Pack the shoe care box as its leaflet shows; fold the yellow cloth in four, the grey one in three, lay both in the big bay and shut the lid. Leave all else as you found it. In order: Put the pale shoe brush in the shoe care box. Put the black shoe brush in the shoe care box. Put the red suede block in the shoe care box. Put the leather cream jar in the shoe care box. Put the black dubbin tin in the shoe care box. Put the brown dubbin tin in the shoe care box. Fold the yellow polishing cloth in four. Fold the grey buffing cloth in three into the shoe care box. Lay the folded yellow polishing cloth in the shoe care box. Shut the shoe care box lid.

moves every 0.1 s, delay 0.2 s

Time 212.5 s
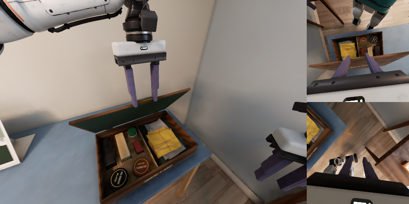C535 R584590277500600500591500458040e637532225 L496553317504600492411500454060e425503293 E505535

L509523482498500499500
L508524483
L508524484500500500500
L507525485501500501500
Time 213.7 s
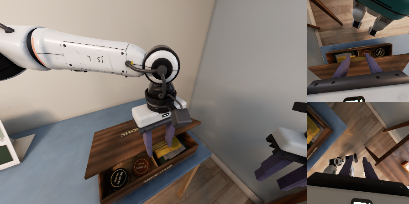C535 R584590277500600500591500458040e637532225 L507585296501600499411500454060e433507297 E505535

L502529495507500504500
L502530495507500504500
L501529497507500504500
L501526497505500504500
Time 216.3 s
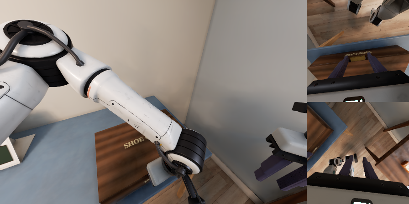C535 R584590277500600500591500458040e637532225 L509611291488597522411500454076e454510297 E505535

L467472504
L458478505
L455481506
L455482506
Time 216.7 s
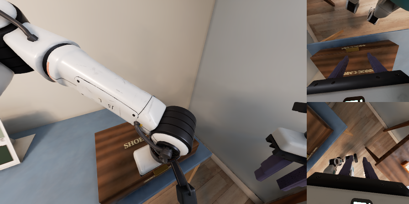C535 R584590277500600500591500458040e638532225 L497597293489597523411501454076e435502294 E505535

L456482505e450495482
L460484505e455497480
L469488504
L479492503
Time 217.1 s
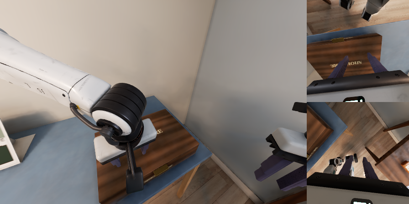C535 R584590277500600500591500458040e638532225 L478589295489597523411501454076e411500286 E505535

L489496501
hold
hold
hold
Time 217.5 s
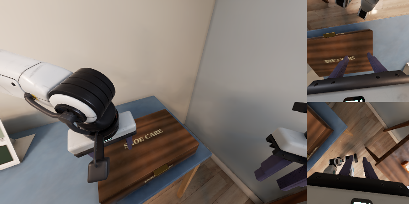C535 R584590277500600500591500458040e638532225 L470586296489597523411500454076e405501283 E505535

hold
hold
hold
hold
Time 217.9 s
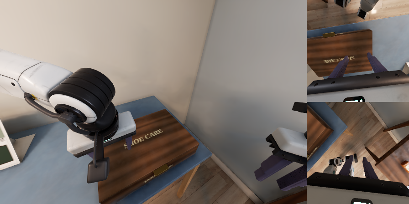C535 R584590277500600500591500458040e638532225 L470586296488597523411500454076e405501283 E505535

hold
hold
hold
hold
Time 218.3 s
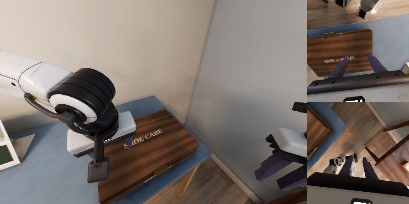C535 R584590277500600500591500458040e638532225 L470586296488597523411500454076e405501283 E505535

hold
hold
hold
hold
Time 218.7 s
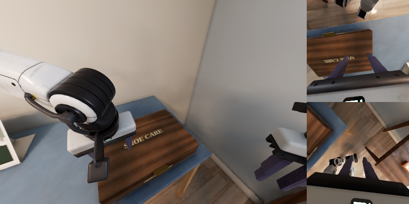C535 R584590277500600500591500458040e638532225 L470586296488597523411500454076e405501283 E505535

done
